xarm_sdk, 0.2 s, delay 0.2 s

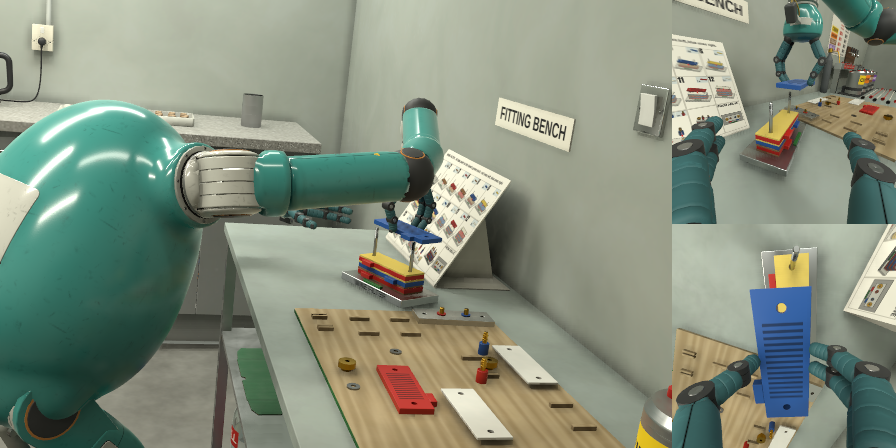R 625 -197 171, 0 -1 -100, 98 -20 0, 52, tips 0 -35 145, 12 35 146, -12 35 146. L 621 19 129, 18 -98 -9, -98 -18 0, 126, tips 0 75 145, 12 -74 147, -12 -74 147. Base. Camera -782 -1230 583, 73 64 -24, 67 -73 11
right.set_servo_cartesian([625.4, -197.5, 171.4, 179.8, 0.3, 78.6])
right.set_gripper_position(352)
right.move_thumb(0.0, -34.6, 145.4)
right.move_index(11.5, 34.7, 146.3)
right.move_middle(-11.5, 34.6, 146.5)
left.set_servo_cartesian([620.7, 18.8, 129.0, -177.2, -85.0, -82.7])
left.set_gripper_position(850)
left.move_thumb(0.0, 75.1, 145.5)
left.move_index(11.5, -74.1, 146.5)
left.move_middle(-11.5, -74.1, 146.5)
base.move(0.0, 0.0, 0.0)

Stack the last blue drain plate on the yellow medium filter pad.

right.set_servo_cartesian([645.0, -160.6, 173.7, 179.8, 0.3, 79.6])
right.set_gripper_position(250)
right.move_thumb(0.0, -28.5, 144.5)
right.move_index(11.5, 30.6, 145.8)
right.move_middle(-11.5, 29.6, 145.8)
base.move(0.0, -0.1, 0.0)
